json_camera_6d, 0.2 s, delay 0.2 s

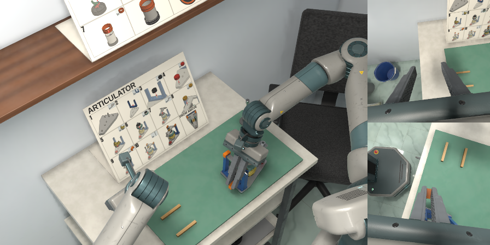R 153 190 1632, -23 81 54, -75 -51 43, 11. L -167 198 1370, -35 20 91, 75 -52 41, 60. Camera 1522, -2 -64 -77
{"right": {"position": [0.153, 0.190, 1.632], "rotation": [-0.625, 0.300, -0.721, -0.745, -0.505, 0.435], "gripper": 0.011}, "left": {"position": [-0.167, 0.198, 1.370], "rotation": [-0.556, -0.831, -0.029, 0.753, -0.518, 0.406], "gripper": 0.060}}

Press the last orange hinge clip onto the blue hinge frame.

{"right": {"position": [0.198, 0.132, 1.641], "rotation": [-0.729, 0.222, -0.647, -0.628, -0.592, 0.505], "gripper": 0.000}, "left": {"position": [-0.166, 0.197, 1.370], "rotation": [-0.556, -0.831, -0.029, 0.753, -0.518, 0.407], "gripper": 0.060}}
